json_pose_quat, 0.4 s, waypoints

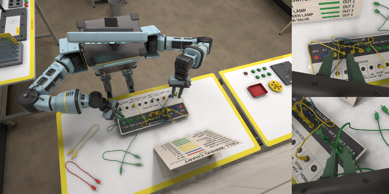R 463 -63 151, 37 53 -77, 82 -57 0, 12. L 474 266 282, 40 -15 -90, -35 -94 0, 28. Base. Camera 802 -81 1056, -42 20 -88, 31 95 7
{"right": {"position": [0.463, -0.063, 0.151], "rotation": [0.159, -0.833, -0.435, -0.303], "gripper": 0.012}, "left": {"position": [0.474, 0.266, 0.282], "rotation": [0.039, 0.961, -0.171, 0.216], "gripper": 0.028}, "base": [0.000, 0.000, 0.000]}

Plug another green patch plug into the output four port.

{"right": {"position": [0.463, -0.062, 0.123], "gripper": 0.000}}
